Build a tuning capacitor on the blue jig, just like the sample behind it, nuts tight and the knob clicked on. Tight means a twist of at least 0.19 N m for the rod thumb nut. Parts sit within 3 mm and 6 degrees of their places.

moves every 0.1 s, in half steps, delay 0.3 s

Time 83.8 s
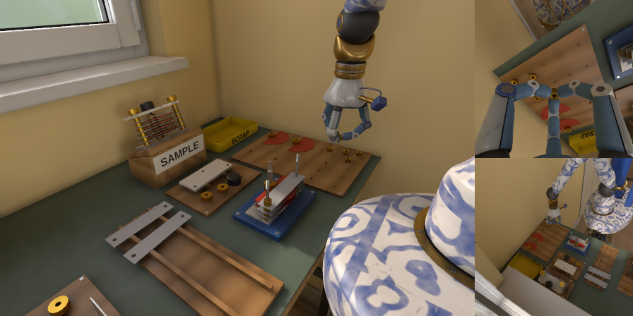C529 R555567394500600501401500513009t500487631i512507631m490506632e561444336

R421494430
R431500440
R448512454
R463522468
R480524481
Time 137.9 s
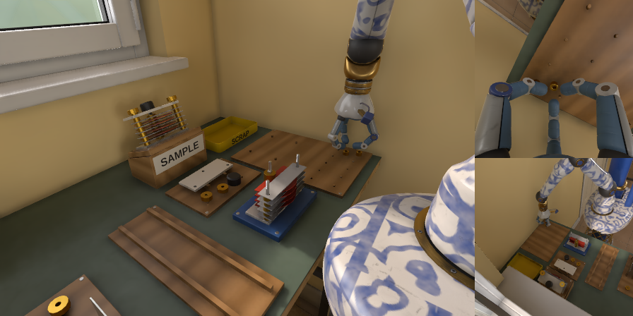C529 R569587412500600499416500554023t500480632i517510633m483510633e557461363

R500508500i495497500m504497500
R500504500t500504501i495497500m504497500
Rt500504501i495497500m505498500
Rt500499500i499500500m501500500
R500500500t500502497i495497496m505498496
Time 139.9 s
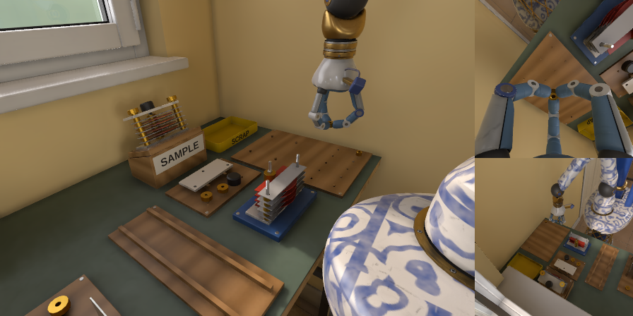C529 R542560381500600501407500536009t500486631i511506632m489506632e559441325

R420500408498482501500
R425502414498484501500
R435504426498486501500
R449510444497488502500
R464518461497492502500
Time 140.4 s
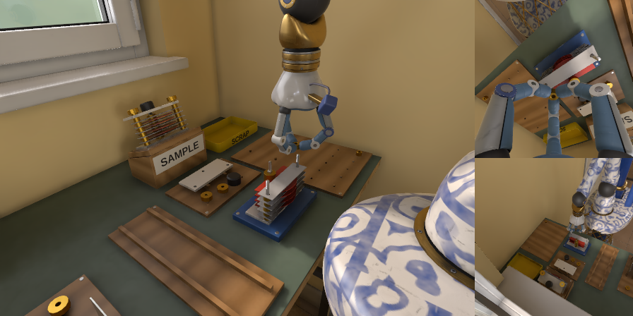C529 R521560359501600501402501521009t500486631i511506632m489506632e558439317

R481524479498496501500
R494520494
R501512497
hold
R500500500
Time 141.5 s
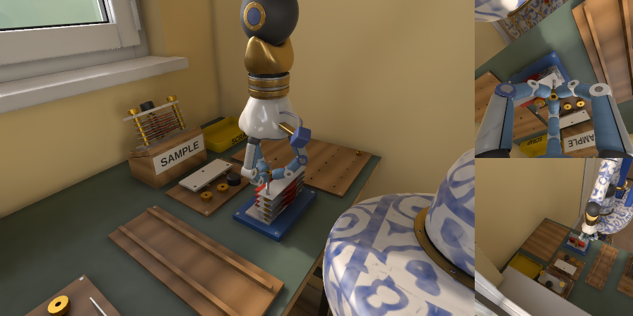C529 R511566348500600500401500514009t500486631i511506632m489506632e552440317

R500524500
R500530500
R499528503
R501520502t500504497i493496495m507495495
R501510502t500502499i497499498m502498498
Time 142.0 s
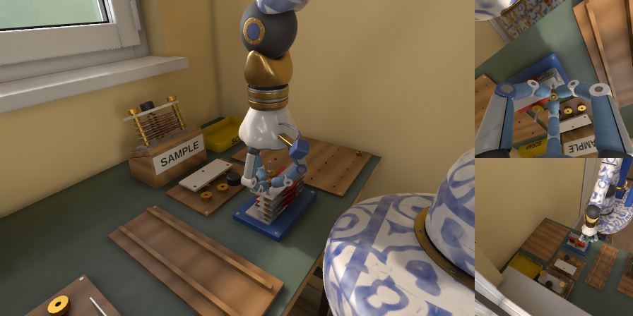C529 R511572348501600500401501514009t500486631i511506632m489506632e548442320

R500502500t500499500i500501500m499500500
R500500500t500499500i501501500m499501500
Rt500498500i501501500m499501500
Rt500498500i502501500m498501500
Rt500496500i503502500m496502500
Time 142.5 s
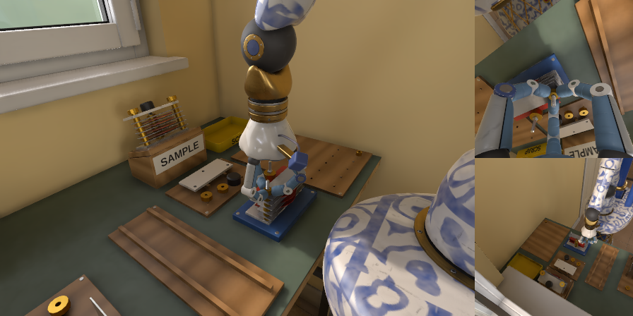C529 R511574348500600500401500514012t500485632i512507632m487507632e545443321

Rt500497500m497502500
Ri503502500
Rm499501500
R500496500i502501500
R500484500t500499501
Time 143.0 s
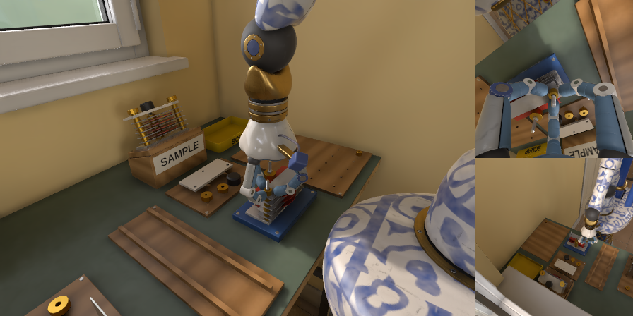C529 R511574348500600500401500514020t500481632i515509632m484509632e545443321

R501466502
R506444506
R515434514
R537448537500502500500
R559470559
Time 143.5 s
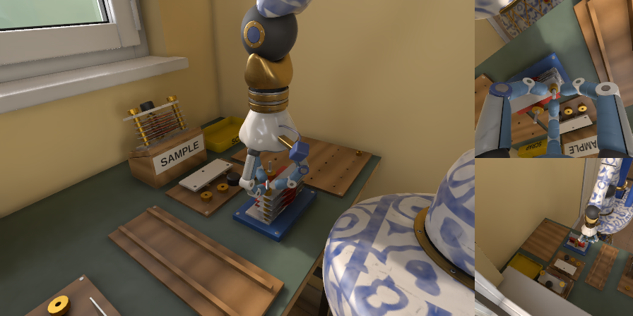C529 R512565349500600500401500514023t500480633i517510632m483509632e552441318

R578486576500502500500
R590496585500504500500
R594500589
R594500592501504497500
R593500590
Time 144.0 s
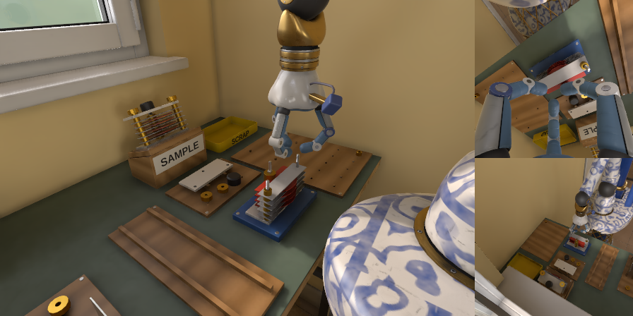C529 R528559364499600500401499516023t500480633i517510632m483509632e562439317

R595502591501504497500
R595504593e485516555
R593508594503504498500e484522564
R590522594503504498500
R587542588
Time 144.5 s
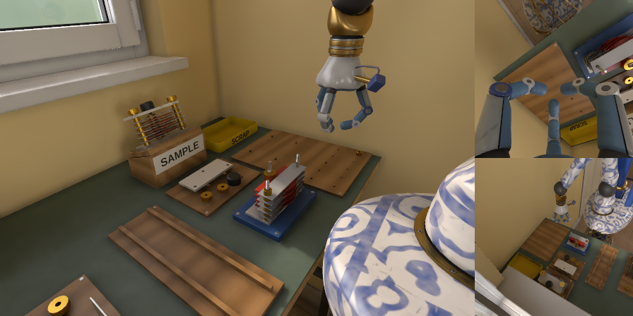C529 R554559389499600499402499519023t500480633i517510632m483509632e560441329

R575566570502502499500
R557584548
R536584528502502499500
R520574514
R508552507
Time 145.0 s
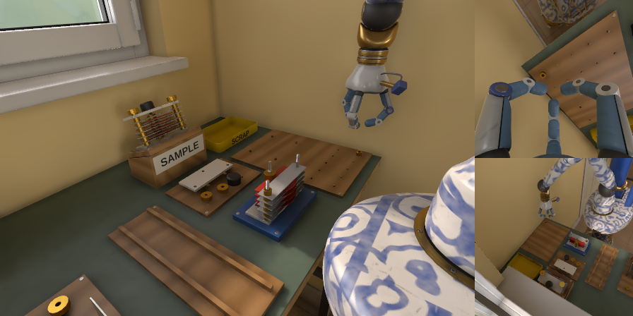C529 R576575409499600499402499521023t500480633i517510632m483509632e560452353

R504532502
R502516499
R500506500502500499500
R500500500
hold
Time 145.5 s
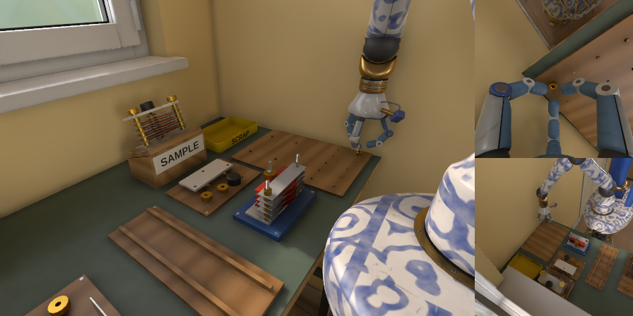C529 R578585410500600500402500522023t500480633i517510632m483509632e562459362

hold
hold
R501510502
R500520504
R502524503
R503522501t500503500i498499500m502499500
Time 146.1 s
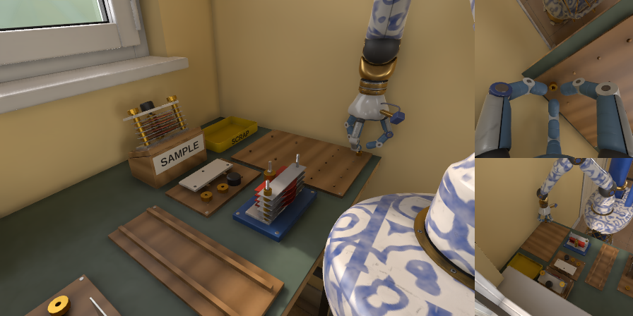C529 R578585410500600500402500522023t500480633i517510632m483509632e561459362

R500516500t500505500i496498500m504498500
R498510501t500505500
Rt500504500i496498500m504498500
Rt500504500i496498500m504498500
Rt500504500i496498500m504498500
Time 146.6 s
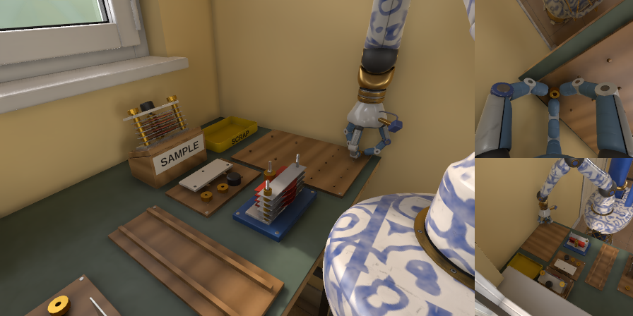C529 R578591411500600500402500522016t500484633i514508632m486508632e562462365

R500496500t500501499i498499499m502499499
R500486500t500503496i494496495m506497495
R499468498t500506495i490494492m509494492
R497440499t500507495i490494492m510494492
R494414497m509495494
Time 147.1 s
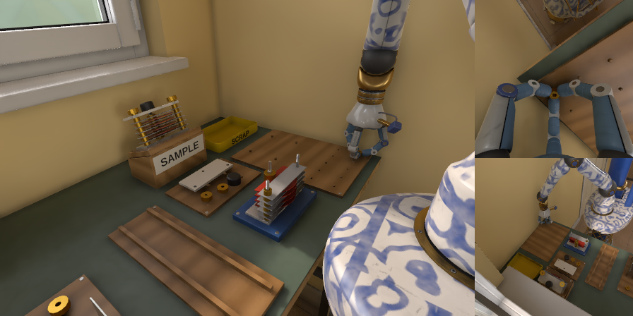C529 R578591411500600500402500522011t500486633i512507633m488507633e562462365

R480400486
R462402469
R439424450497496499500
R420448433
R408474423498496501500
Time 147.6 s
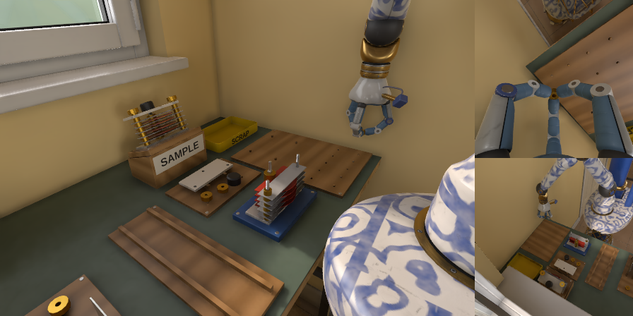C529 R575570409500600501402500522009t500487632i511507632m489506631e560450348

R402490420500494500500
R402498418498494501500
R404498417498494501500
R414498425
R423500433498496501500
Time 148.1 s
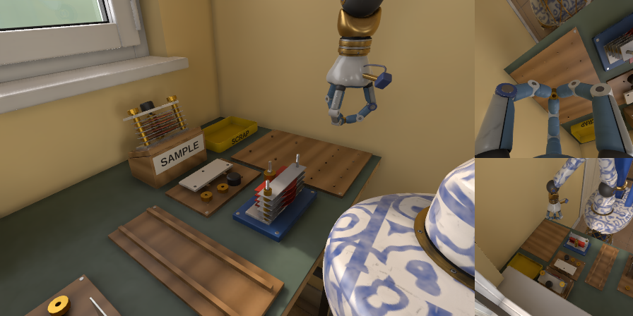C529 R551560390500600501402500517009t500487632i511507632m489506631e559441329

R439512445
R456522459498498501500
R475524477
R489520493
R499514498
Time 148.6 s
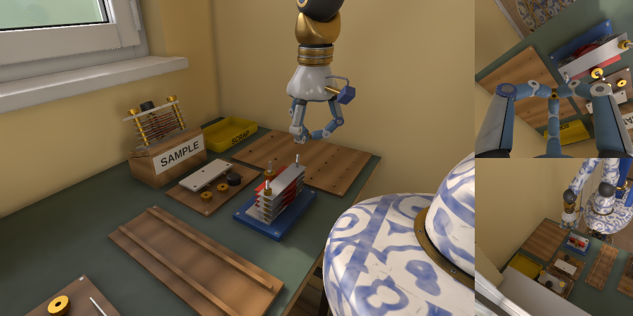C529 R530563371501600501401500514009t500487632i511507632m489506631e557440322

R500504500
hold
hold
R500502500
R498506501
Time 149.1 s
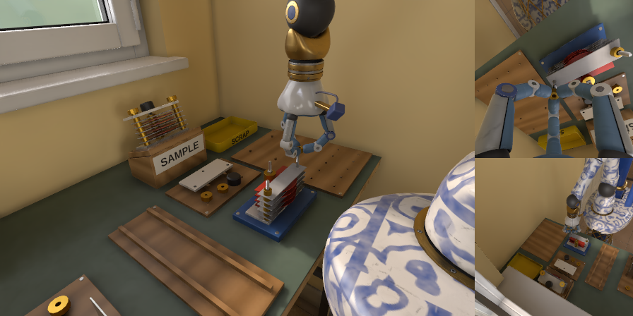C529 R529565370500600500401500514009t500487632i511507632m489506631e555441324

R498512501
R500516500
R503524501e478508510
R501530502
R500528500
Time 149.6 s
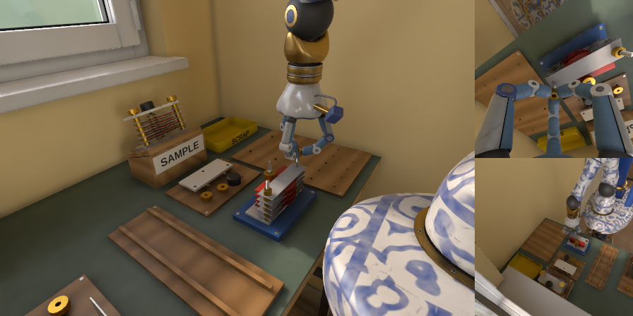C529 R528568371500600500401500514009t500487632i511507632m489506631e553442325

R500520500t500504497i493495495m507496495
R500510500t500502499i497498498m503499498
Rt500499500i500501500m499500500
Rt500499500i501501500m499501500
R501500502t500498500i502501500m499501500
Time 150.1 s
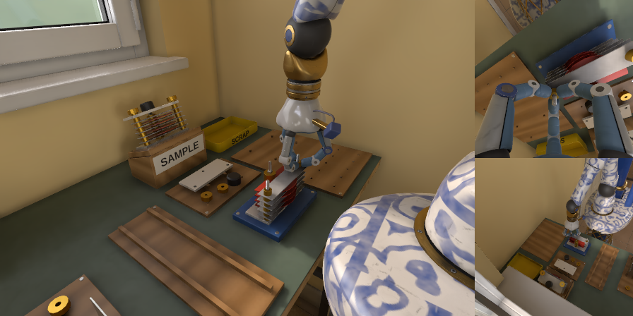C529 R528574371500600500401500514010t500486632i512507632m489506632e548444329

Rt500498500m498501500
Rt500496500i504502500m496502500
Rm497502500
Ri502501500m498502500
Rt500499500m498501500
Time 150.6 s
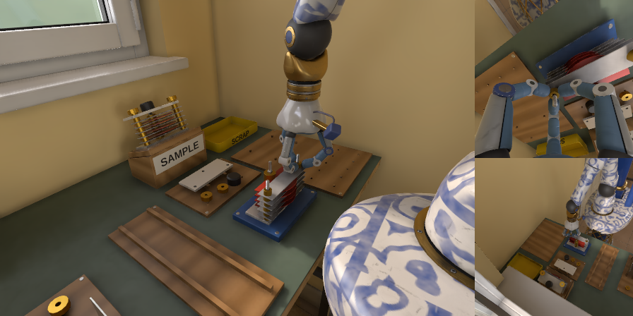C529 R529574371500600500401500514018t500482632i515509632m485508632e548444329

R500496500i501500500
R500484500
R497468499t500499501m499501501
R492448502
R481434506
R453444518
